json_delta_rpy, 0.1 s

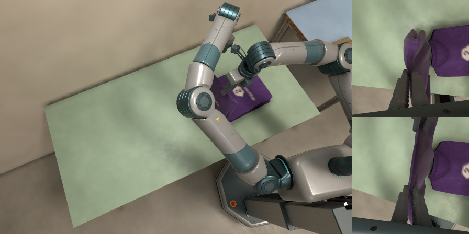R 446 302 395, 2 27 -96, 30 -92 -25, 8. L 580 344 395, -17 20 -96, 30 -92 -25, 7. Base. Camera 80 564 1234, 33 -3 -94, -19 -98 -3

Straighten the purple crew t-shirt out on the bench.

{"right": {"position": {"x": -1.5, "y": 3.2, "z": 0.2}, "rotation": {"roll": 0.1, "pitch": 0.0, "yaw": 0.2}}, "left": {"position": {"x": -0.7, "y": 3.6, "z": 0.1}}}
